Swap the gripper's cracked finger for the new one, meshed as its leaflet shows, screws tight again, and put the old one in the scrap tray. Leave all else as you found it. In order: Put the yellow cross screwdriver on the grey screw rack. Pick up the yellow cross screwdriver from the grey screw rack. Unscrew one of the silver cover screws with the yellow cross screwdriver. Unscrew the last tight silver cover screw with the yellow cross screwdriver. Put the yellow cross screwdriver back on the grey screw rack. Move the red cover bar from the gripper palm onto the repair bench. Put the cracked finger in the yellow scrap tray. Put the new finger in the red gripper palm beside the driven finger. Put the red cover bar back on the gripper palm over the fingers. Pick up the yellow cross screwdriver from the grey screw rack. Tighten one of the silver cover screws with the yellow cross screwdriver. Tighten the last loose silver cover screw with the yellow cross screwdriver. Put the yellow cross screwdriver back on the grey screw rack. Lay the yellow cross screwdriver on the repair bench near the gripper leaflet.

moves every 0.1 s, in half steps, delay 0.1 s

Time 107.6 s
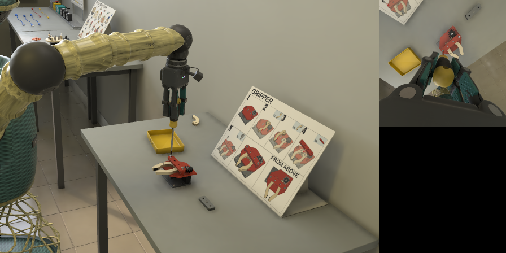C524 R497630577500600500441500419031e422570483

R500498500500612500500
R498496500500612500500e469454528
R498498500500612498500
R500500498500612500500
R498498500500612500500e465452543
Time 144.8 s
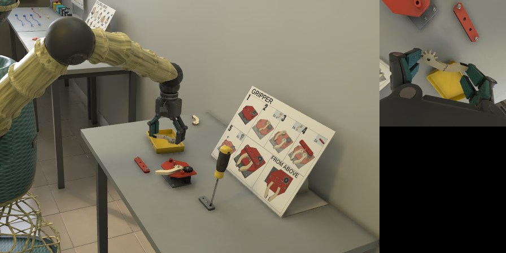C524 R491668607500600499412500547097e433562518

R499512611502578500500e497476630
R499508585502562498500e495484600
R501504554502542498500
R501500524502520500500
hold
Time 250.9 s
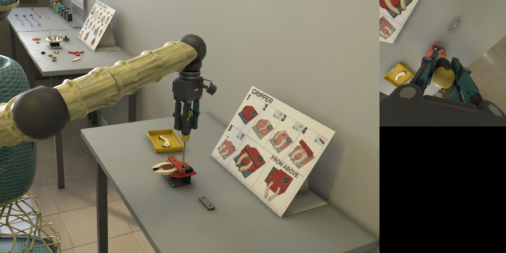C524 R507632557500600500433500425031e427592469

R498504502502604500500
R500504502502604500500e485474506
R500504502500606500500
R500504502500606500500e487470512
R500504502500608500500
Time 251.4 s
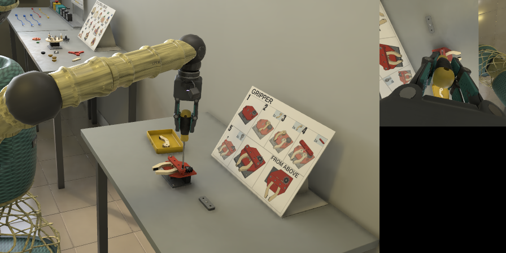C524 R506632557500600500401500514031e423584471

R502504502500610500500e486468514
R502504502500610500500
R500504502498608500500e483464520
R500504502498610500500
R502504500500610500500e481462525
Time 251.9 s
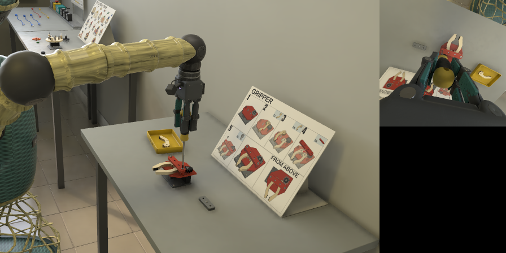C524 R507632558500600500460500592031e419574475

R502504500500610500500
R502504500498598500500e483464526
R500504500498580500500
R502504500498558500500
R500504500498536500500
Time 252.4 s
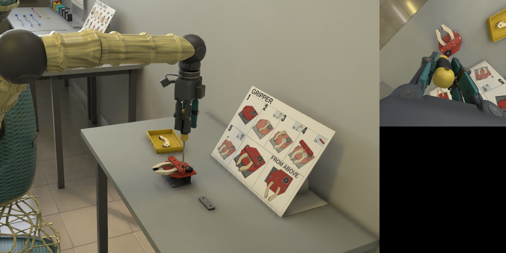C524 R507632558500600500549499587031e414565482

R500504500498518500500
hold
hold
R500504500498492502500e507508495
R500502502498482502500
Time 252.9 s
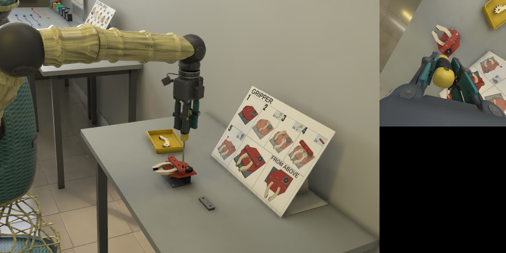C524 R507632558501600500562499579031e413562484

R500492502500484502500
R500482500
R504472497500502500500
R511474492498512498500
R527492474496538499500e502492514
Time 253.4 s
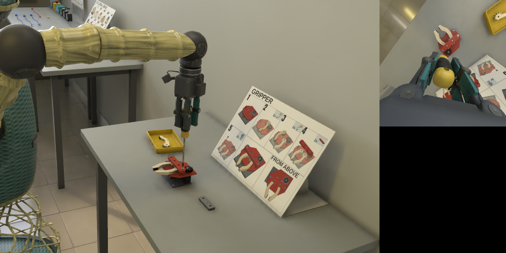C524 R507629558500600500555500583031e413563483

R544510454496562499500e506494517
R559520440496578499500e511492525
R562522433494586497500e514490528
R562526433494588497500e518492532
R558530436493582495500e521496534
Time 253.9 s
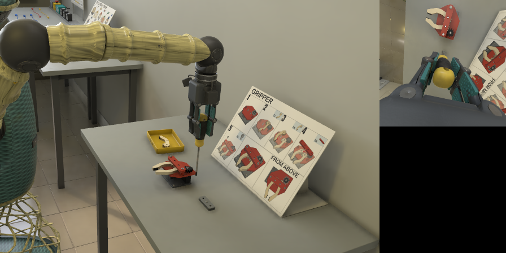C524 R520631545499600496592502538031e415561489

R544538452493560495500e519504524
R526546470496536497500e518508512
R510546487498518498500e512508502
R504540497
R500522502
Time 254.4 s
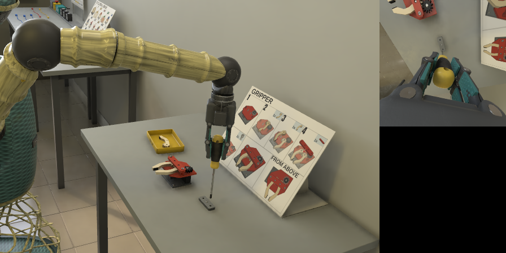C524 R530641533499600493600500491031e421562494

hold
hold
hold
hold
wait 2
R498504498502500498500
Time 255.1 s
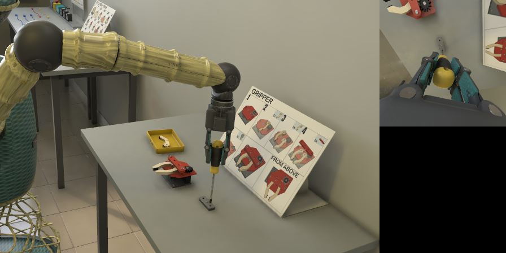C524 R530645534499600493600500490031e421563494

R496510497503500496500
R496514497503500496500
R498512500
R501508508494500501500
R502506516488500502500
